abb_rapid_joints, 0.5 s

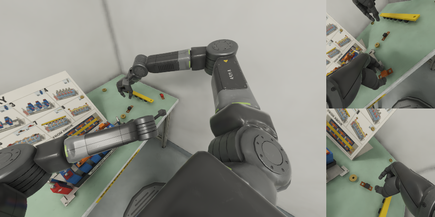R joints 110 52 -115 97 86 -40 19, 560 -231 107, 0 0 -100, 88 48 1, 11, tips 15 28 125, 15 66 126, 6 44 74, -10 40 66, -21 39 60. L joints 80 -11 -97 97 42 -103 112, 360 -158 29, -1 0 -100, -100 -10 1, 13, tips 15 -27 124, 15 -67 125, 7 -44 74, -10 -40 66, -22 -39 59. Torso joints 263. Base. Head -42 45. Camera 85 -57 531, 48 -47 -74, -67 -74 4
T_ROB_R: MoveAbsJ [109.6,52.2,-115.5,96.5,86.4,-40.3,19.3], vmax, fine, tool0;
T_ROB_R: g_MoveTo 11.4;
T_ROB_R: Set_thumb [14.9,28.4,124.5];
T_ROB_R: Set_index [15.3,66.0,125.7];
T_ROB_R: Set_middle [6.1,43.6,74.2];
T_ROB_R: Set_ring [-9.9,40.2,65.9];
T_ROB_R: Set_little [-21.0,39.5,59.6];
T_ROB_L: MoveAbsJ [79.6,-11.0,-96.7,97.4,41.9,-102.8,112.0], vmax, fine, tool0;
T_ROB_L: g_MoveTo 13.4;
T_ROB_L: Set_thumb [14.7,-27.1,124.0];
T_ROB_L: Set_index [15.2,-67.2,125.3];
T_ROB_L: Set_middle [6.6,-43.9,73.8];
T_ROB_L: Set_ring [-9.7,-40.1,66.1];
T_ROB_L: Set_little [-21.6,-39.3,59.3];
Set_torso [263.3];
Set_base [0.0,0.0,0.0];
Set_head [-41.9,45.1];

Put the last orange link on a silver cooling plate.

T_ROB_R: MoveAbsJ [109.8,52.3,-115.4,96.6,86.4,-40.4,19.3], vmax, fine, tool0;
T_ROB_R: g_MoveTo 11.6;
T_ROB_R: Set_thumb [15.5,28.2,124.7];
T_ROB_R: Set_index [15.4,66.0,125.6];
T_ROB_R: Set_middle [6.0,44.0,74.0];
T_ROB_R: Set_ring [-9.9,39.8,65.3];
T_ROB_R: Set_little [-21.4,39.4,58.9];
T_ROB_L: MoveAbsJ [76.4,-10.8,-96.0,96.9,38.4,-103.6,110.3], vmax, fine, tool0;
T_ROB_L: Set_thumb [14.7,-28.1,124.0];
T_ROB_L: Set_index [14.9,-66.4,125.3];
T_ROB_L: Set_middle [6.6,-43.9,74.0];
T_ROB_L: Set_ring [-9.8,-40.2,65.4];
T_ROB_L: Set_little [-21.1,-39.0,59.3];
Set_torso [261.8];
Set_base [0.2,0.0,0.0];
Set_head [-41.8,45.1];
